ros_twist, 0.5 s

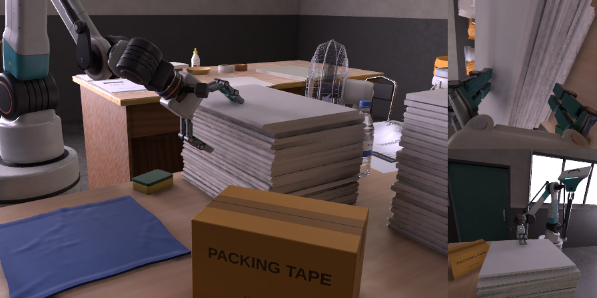R 385 -429 1099, 79 0 -62, -62 1 -79, 120. Camera -156 -1289 1362, 51 81 -30, 85 -53 1

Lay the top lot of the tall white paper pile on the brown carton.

twist: {linear: {x: -0.092, y: 0.001, z: -0.003}, angular: {x: -0.01, y: -0.36, z: 0.00}}
gripper: {position: 0.120}
